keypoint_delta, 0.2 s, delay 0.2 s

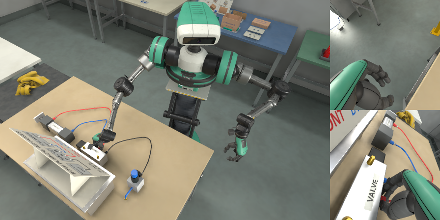R -346 1134 694, -1 100 -9, -72 6 69, 7, tips 13 38 123, 25 59 126, 6 61 126, -10 43 56, -22 42 51. L 375 978 576, -40 90 16, -46 -35 82, 25, tips 15 -27 125, 24 -67 126, 6 -67 126, -10 -40 66, -21 -40 59. Base. Camera 1184, 3 74 67, 100 -4 0

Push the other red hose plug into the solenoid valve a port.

R500499500504500494495501502t499497500i500502500m500503500r500500500l501500500 L500500500502502496498499503t500499500r500500500l499500499 B500500500
